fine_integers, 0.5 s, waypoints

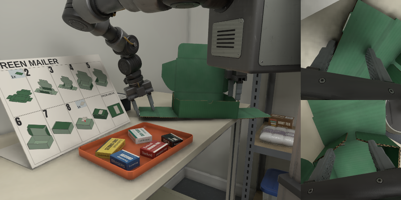R 495 -142 81, 1 1 -100, -99 13 -1, 62. L 548 245 26, 3 -30 -95, 8 -95 30, 57. Base. Camera -412 444 308, 95 -22 -23, -23 -97 -1
49465,-14180,8141,-20622,23532,-65,6230,54760,24462,2648,28355,1153,202,5719,0,0,0

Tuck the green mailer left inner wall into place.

49465,-13720,7692,-20653,23589,0,6254,55259,21861,6287,28954,-680,-41,5510,-3,0,1
